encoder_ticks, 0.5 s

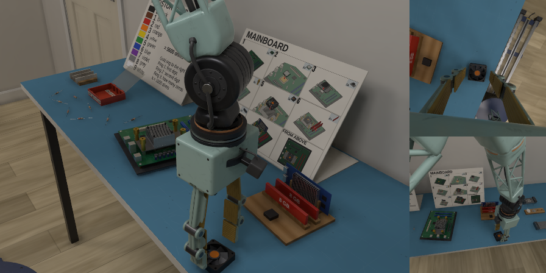R joints 58 55 101 0 25 22, 447 -668 50, -1 1 -100, -98 -18 0, 78. Torso joints 232. Camera 75 -1125 632, 52 68 -51, 79 -61 0
2708,2671,3196,2050,2333,2293,78,232

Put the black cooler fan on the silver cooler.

2707,2686,3199,2048,2307,2296,78,232
